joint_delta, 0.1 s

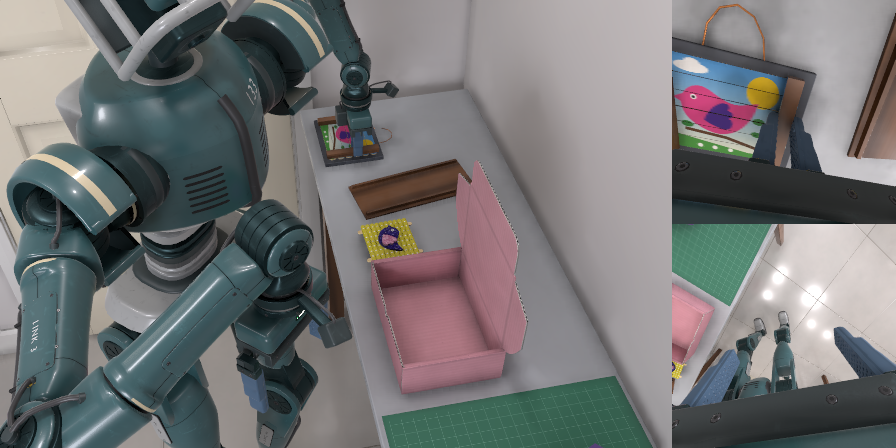R joints 83 51 -58 121 -79 115 -108, 362 -207 386, 0 0 -100, 0 -100 0, 110. L joints 70 123 -142 101 90 -20 16, -22 561 28, 0 0 -100, 68 -73 0, 15. Torso joints 503. Base. Camera 723 -627 1141, -41 59 -69, 84 54 -3

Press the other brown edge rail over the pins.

R501497499500500501502500 L511493485491504506497485 B500500500
